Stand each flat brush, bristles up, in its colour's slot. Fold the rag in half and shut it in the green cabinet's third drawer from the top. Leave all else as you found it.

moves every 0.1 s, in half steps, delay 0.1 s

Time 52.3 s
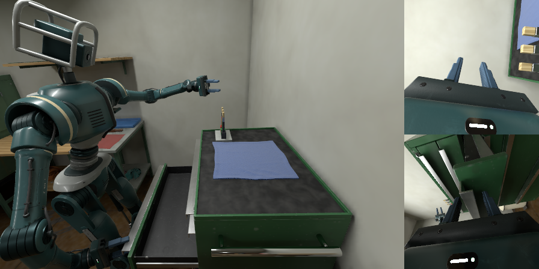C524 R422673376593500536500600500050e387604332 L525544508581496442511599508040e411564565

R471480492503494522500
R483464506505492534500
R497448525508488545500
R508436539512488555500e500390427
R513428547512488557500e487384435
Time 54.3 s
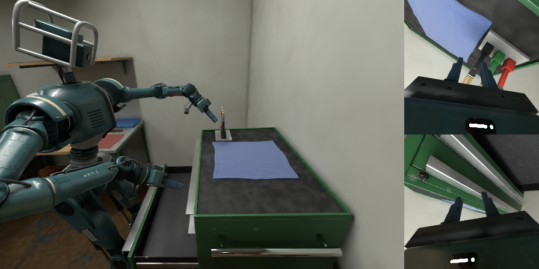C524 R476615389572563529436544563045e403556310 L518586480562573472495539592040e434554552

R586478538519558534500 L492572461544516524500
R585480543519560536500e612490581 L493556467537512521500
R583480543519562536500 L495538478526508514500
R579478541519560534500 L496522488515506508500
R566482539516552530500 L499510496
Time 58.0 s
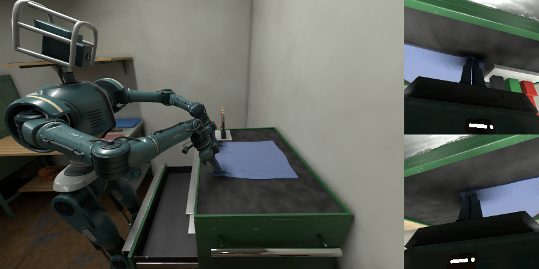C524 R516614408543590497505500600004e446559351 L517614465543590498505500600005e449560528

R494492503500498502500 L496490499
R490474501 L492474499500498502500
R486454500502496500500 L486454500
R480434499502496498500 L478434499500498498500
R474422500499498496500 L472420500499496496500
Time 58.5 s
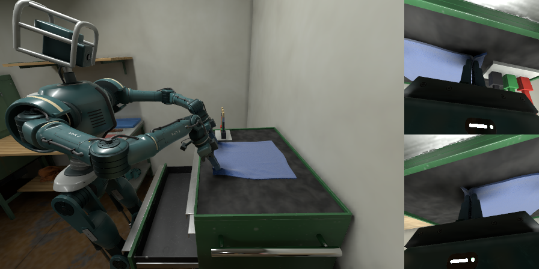C524 R514609408542591499504500600004e445557349 L515608465542591498504500600004e449557529

R468410501499498494500e493458479 L468408501499498494500e496456517
R464404501499498494500e491452479 L464404501501498494500e495452519
R464398501501500492500e492452483 L462400499501498492500e494454517
R462396501501500490500e490454485 L462396499499500490500e492456517
R462396501499500490500e490454487 L462394499499500490500e492454513
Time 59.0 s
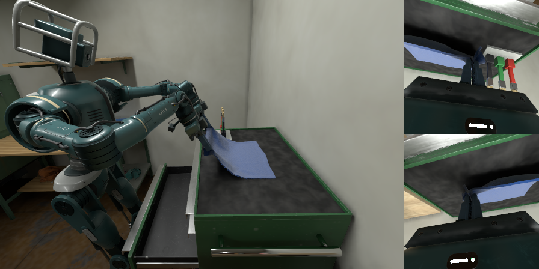C524 R506584408548588499502500600004e443546344 L506584465548588500502500600004e448547533

R464396501499500490500e491452493 L462394501501500490500e493450507
R466394501500500488500 L464392499500500488500
R465394499500500488500 L465394499500500488500
R464398499498500488500 L464398499500500488500
R458406502499500490500 L460406500499500490500
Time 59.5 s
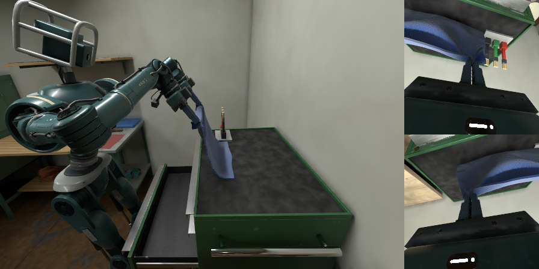C524 R496556408557582499502499600004e440533341 L497555466557582499502500600004e446534535

R450426501 L451424499e486450500
R439448500500500502500e481452495 L439446498500500502500e478440505
R429476498499500510500e472446486 L427474500501500510500e471442512
R419500499500500516500e468452484 L419500499500500516500e468448515
R419532499501502522500e478480485 L419532499499500520500e474468516
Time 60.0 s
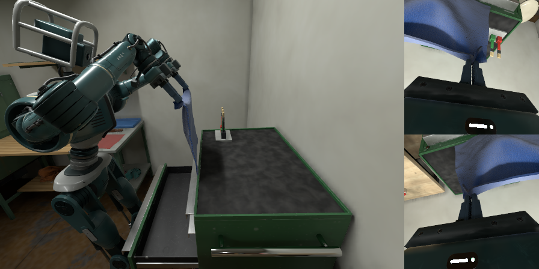C524 R482538408559581499502500600004e436521340 L482538466558581499502499600004e441520536

R425558500501500524500e492506487 L425558496499500524500e490496512
R437580499500500526500 L439578496500500526500
R449592499500500526500 L451592499500500526500
R462600499502500526500 L462602499502500526500
R469608498501500524500 L467610499501500524500
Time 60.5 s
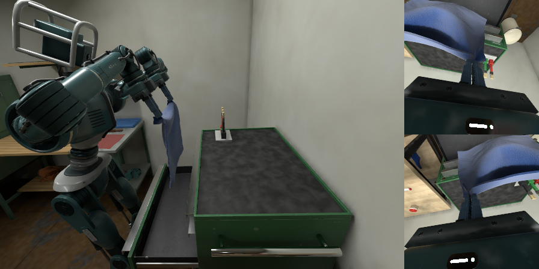C524 R463554408541591499502500600004e434522336 L463553465541591499502500600004e439520540

R473610498499500522500 L473610498499500522500
R472606500501500522500 L474606500499500522500e509548507
R470598500501500522500 L470600500501500522500
R468592501501500520500 L468592501501500520500
R468582501501500518500e502538498 L466584501501500518500
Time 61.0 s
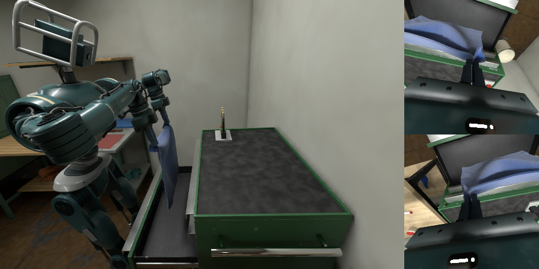C524 R456580408523597500502500600004e436537334 L456579465522598500502500600004e442533541

R466574501501500518500e499532496 L466576501500500516500
R466566501500500516500 L466568501500500516500
R466560501500500514500 L466558501500502514500e502544502
R470550500500500512500e497540496 L470548500500500512500
R476538501501500510500 L476540501499500510500
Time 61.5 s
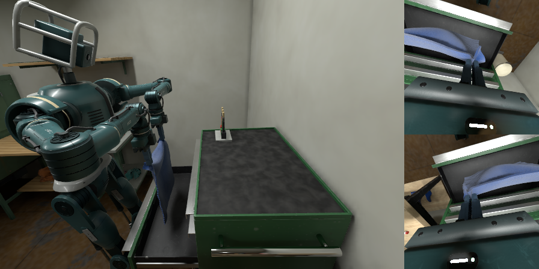C524 R446602408505600500502500600004e436547333 L446602465505600500502499600004e443545541

R484528500501500506500 L484528500499500506500
R490520499501500504500 L490520499501500504500
L496508501
hold
R500500500
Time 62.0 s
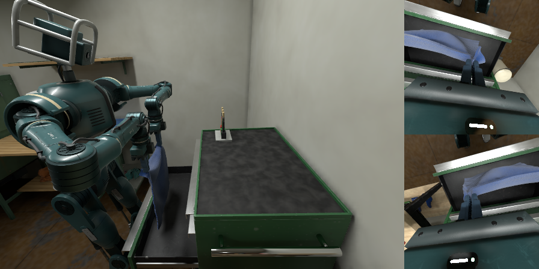C524 R442609408499600500502500600004e435552333 L442608465499600500502500600004e443549541

hold
L500500500
hold
hold
hold
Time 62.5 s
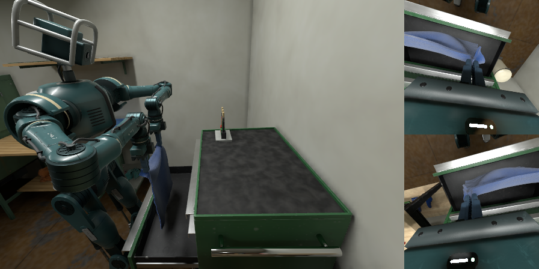C524 R442609408500600500502500600004e435552333 L442608466499600501502500600004e443549541

hold
hold
hold
hold
hold
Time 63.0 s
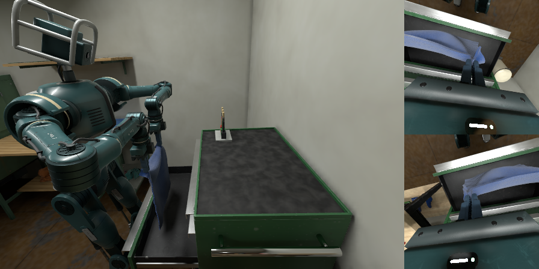C524 R442609408500600500502500600004e435552333 L442608466499600501502500600004e443549541

hold
hold
hold
hold
hold
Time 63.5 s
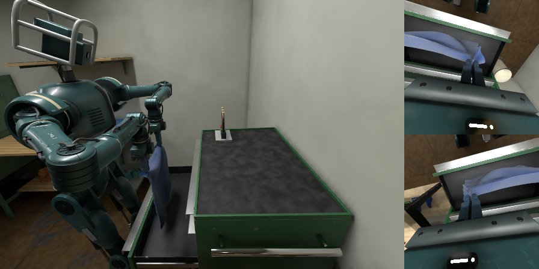C524 R442609408500600500502500600004e435552333 L442608466499600501502500600004e443549541

hold
hold
hold
hold
hold
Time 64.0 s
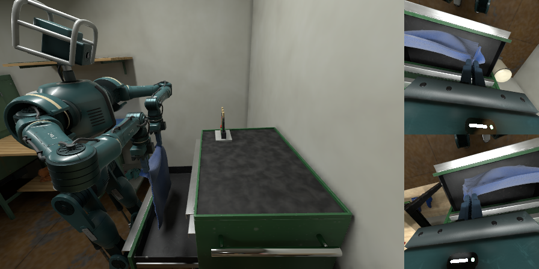C524 R442609408500600500502500600004e435552333 L442608466499600501502500600004e443549541

hold
hold
hold
hold
hold
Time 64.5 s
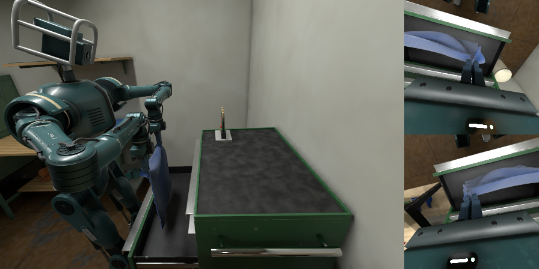C524 R442609408500600500502500600004e435552333 L442608466499600501502500600004e443549541

hold
hold
hold
hold
hold
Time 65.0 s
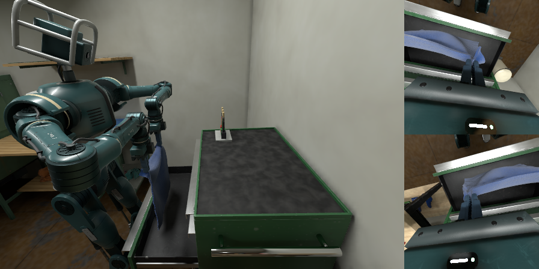C524 R442609408500600500502500600004e435552333 L442608466499600501502500600004e443549541

hold
hold
hold
hold
hold
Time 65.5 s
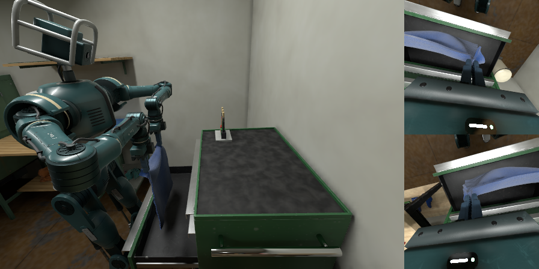C524 R442609408500600500502500600004e435552333 L442608466499600501502500600004e443549541

hold
hold
hold
hold
hold
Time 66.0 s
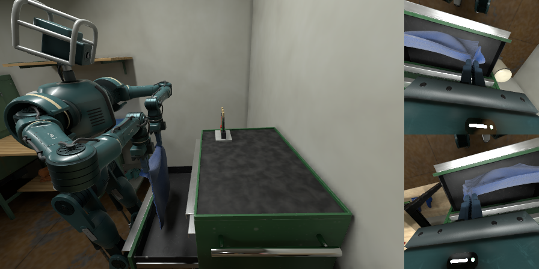C524 R442609408500600500502500600004e435552333 L442608466499600501502500600004e443549541

hold
hold
hold
hold
hold
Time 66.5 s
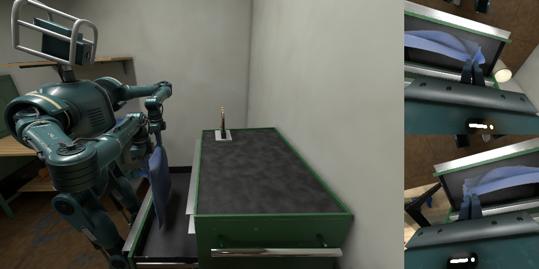C524 R442609408500600500502500600004e435552333 L442608466499600501502500600004e443549541

hold
hold
hold
hold
hold
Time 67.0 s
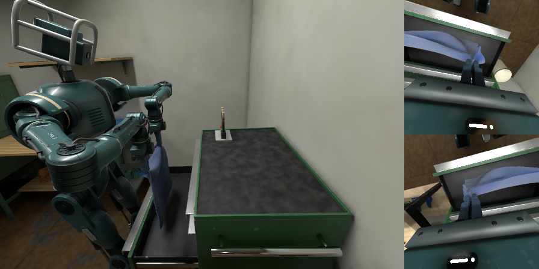C524 R442609408500600500502500600004e435552333 L442608466499600501502500600004e443549541

hold
hold
R506508499500500498500 L506508499
R514520500499500496500 L514520500499500496500
R524536501499500494500 L524536501499500492500
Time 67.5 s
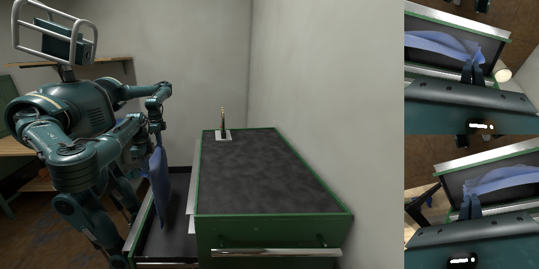C524 R442609408500600500502500600004e435553333 L442609465499600500502500600004e443549541

R534548499501500490500 L535550501499500490500
R544564498500500488500 L542564500500500488500
R550572499500500486500 L550572499500500486500
R552576499500500484500 L553576501500500484500
R552574499500500484500 L553576501500502484500e501530490
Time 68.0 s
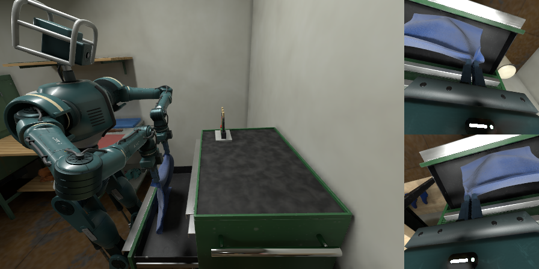C524 R452624408509600500502500600004e435559334 L452623465509600500502500600004e443557540

R552574499500500484500e502528514 L550576499500502484500e502530486
R554576498500500484500e502528516 L552576499500500484500e500534486
R552574499500500484500e501532518 L551576501498500484500e500536484
R546574500500500486500e501534518 L546574500498500486500
R532574499 L532574499
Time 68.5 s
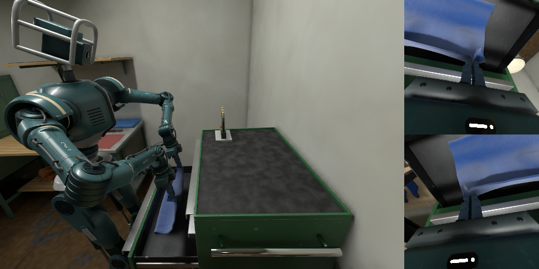C524 R466644407523597499502500600004e435568338 L466644465523597500502500600004e443566536

R516574500500500500500 L514574500500500500500
R494572499501500508500 L492572501501500508500
R474570502502500516500 L474570502500500516500
R462564501501500520500 L462566501499500520500
R456560502501500522500e499522518 L456562502499500524500e496524484
